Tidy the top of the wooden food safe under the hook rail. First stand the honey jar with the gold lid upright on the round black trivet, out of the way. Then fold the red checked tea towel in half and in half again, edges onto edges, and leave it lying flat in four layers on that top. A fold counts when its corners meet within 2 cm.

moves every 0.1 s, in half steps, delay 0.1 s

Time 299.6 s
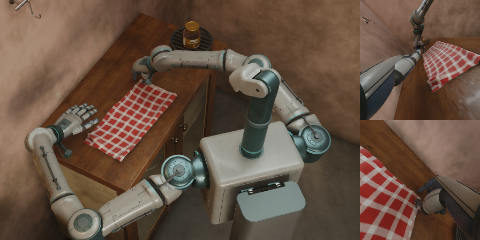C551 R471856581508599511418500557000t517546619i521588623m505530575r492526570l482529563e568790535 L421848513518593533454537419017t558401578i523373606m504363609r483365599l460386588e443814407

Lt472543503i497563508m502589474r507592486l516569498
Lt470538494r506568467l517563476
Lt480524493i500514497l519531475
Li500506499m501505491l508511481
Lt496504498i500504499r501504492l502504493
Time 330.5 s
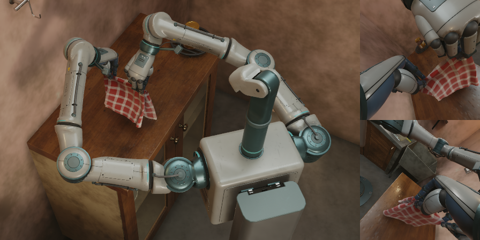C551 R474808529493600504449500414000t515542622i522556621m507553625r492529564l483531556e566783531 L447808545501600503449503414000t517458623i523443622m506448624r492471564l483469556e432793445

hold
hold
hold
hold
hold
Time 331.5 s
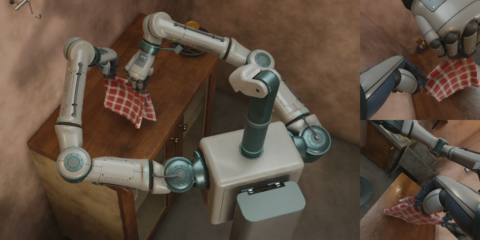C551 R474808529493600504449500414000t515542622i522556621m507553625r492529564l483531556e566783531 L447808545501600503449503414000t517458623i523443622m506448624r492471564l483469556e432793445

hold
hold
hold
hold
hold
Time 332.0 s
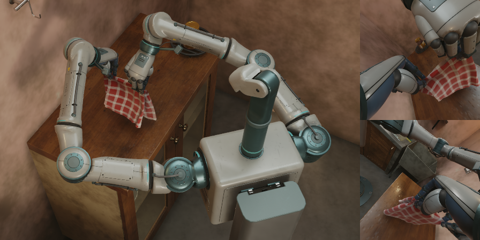C551 R474808529493600504449500414000t515542622i522556621m507553625r492529564l483531556e566783531 L447808545501600503449503414000t517458623i523443622m506448624r492471564l483469556e432793445

hold
hold
hold
hold
hold
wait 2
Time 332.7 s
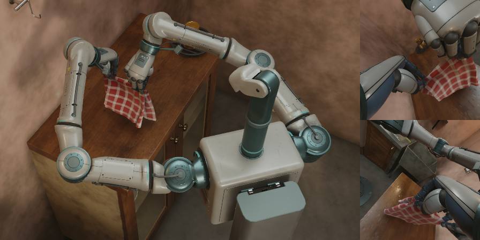C551 R474808529493600504449500414000t515542622i522556621m507553625r492529564l483531556e566783531 L447808545501600503449503414000t517458623i523443622m506448624r492471564l483469556e432793445

hold
R504500509503500499500 L504500509504500498500
R510500518507500497500 L509500517508500495500
R512500523508500495500 L513500522508500495500
R513500524510500495500e498500499 L513500524510500495500
R515500525510498495500 L514500527511500493500
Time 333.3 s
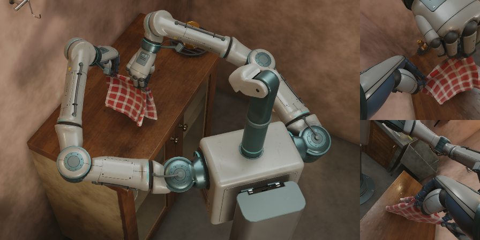C551 R475808533495600508449504414000t515542622i522556621m507553625r492529564l483531556e566782531 L449808548504600507449508414000t517458623i523443622m506448624r492471564l483469556e432793445

R516500528511498493500 L515502530511500493500
R516500531514500492500 L515502533513498494500
R517502534514500492500 L515500533514498492500
R518502536514500492500 L520500533514500492500
R518500536514498492500 L521502536516500493500
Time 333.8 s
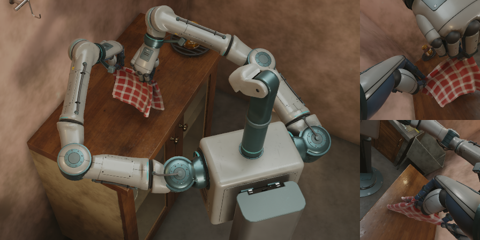C551 R481808542502598521451519415000t515542622i522556621m507553625r492529564l483531556e566780530 L454808558511597519451522416000t517458622i523443622m506448624r492471564l483469556e432793448

R520500537516498493500 L520502537517498491500
R522502541517500491500 L519502539517498491500
R522502541517500491500 L519502539517500491500
R520502540515498490500 L520502540517500491500
R522502541515498490500 L520502540517498491500
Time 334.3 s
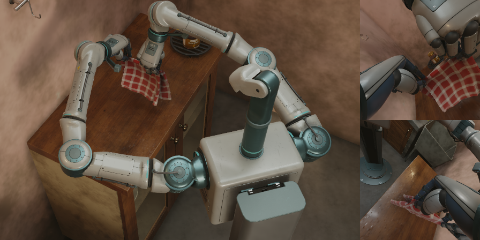C551 R486809553508594533453533418000t515542622i522556621m507553625r492529564l483531556e566778529 L459808568518593532453537419000t517458622i523443622m506448624r492471564l483469556e432794451

R522502541517500491500 L519502539518498490500e500512519
R524502542517500491500 L520502540518500490500
R522502541517498491500 L522502541517500491500
R522502541517498491500 L520502540517498491500
R522502541517500491500 L520504540518498490500
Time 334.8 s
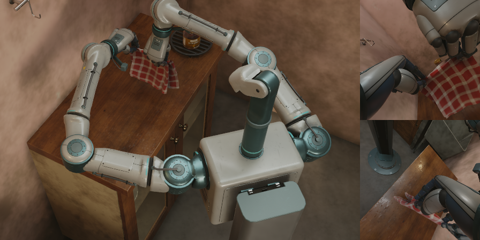C551 R492809565515587547458549424000t515542622i522556621m507553625r492529564l483531556e566777529 L465808579525585546458552426000t517457622i523443622m506448624r492471564l483469556e433796457

R520502540517500491500 L521504538515498490500
R519502539517498491500 L520504540515498490500
R520502537514498492500e503504507 L519502539517500491500
R520502537514500492500 L518504536517500491500
R518504536514500492500 L519504535514498492500
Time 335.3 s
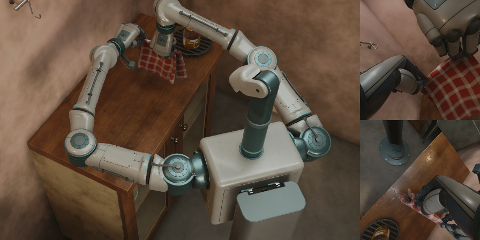C551 R498809576521578559463563431000t516542622i522556621m507553625r492529564l483531556e567777530 L471809591532575558464566435000t517457622i523443622m506448624r492471564l483469556e434799464

R517502534514500492500 L517504534514498492500t502472485
R518502532513500494500 L516502531514500492500
R516502531513498494500 L516502528513500494500
R515502530513498494500 L516500528511498493500
R513502524510500495500 L512500526510498495500
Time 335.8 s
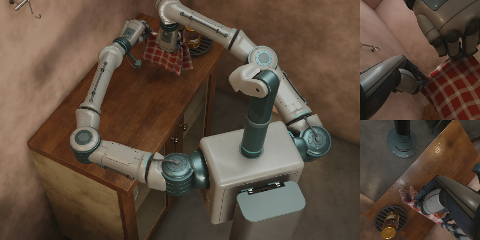C551 R503810586526568569468573440000t516542622i522556621m507553625r492529564l483531556e568778530 L476809600536565567469576443000t517457622i523443622m506448624r492471564l483469556e436806471

R513500522509500496500 L513502522510500495500
R512500519508500495500 L509500520509500496500
R507500511 L507500511
L502500504
L500500500501500498500
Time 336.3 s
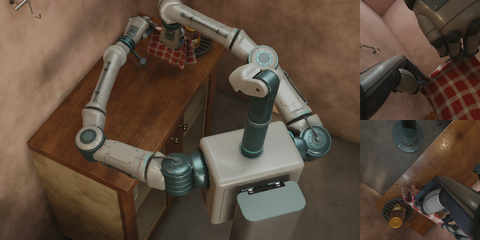C551 R507810592528562573471578445000t516542622i522556621m507553624r492529564l483531556e568778531 L479809606538558572472582449000t517457622i523443622m506448624r492471564l483469556e439812476

hold
hold
hold
hold
hold
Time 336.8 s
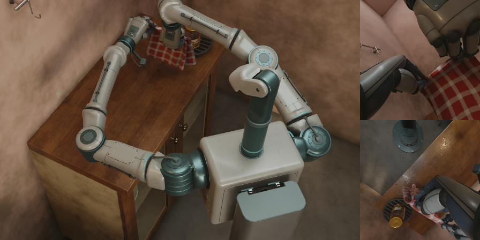C551 R506810592528562573471578445000t516542622i522556621m507553624r492529564l483531556e569778531 L479809606539557572473582450000t517457622i523443622m506448624r492471564l483469556e439813476

hold
hold
hold
hold
hold
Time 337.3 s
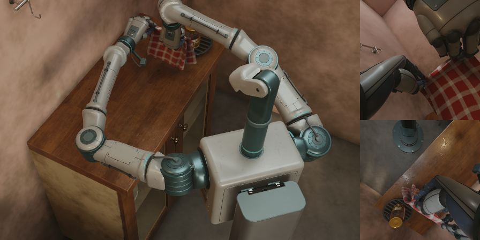C551 R506810592528562573471578445000t516542622i522556621m507553624r492529564l483531556e569778531 L479809606539557572473582450000t517457622i523443622m506448624r492471564l483469556e439813476

hold
hold
hold
hold
hold
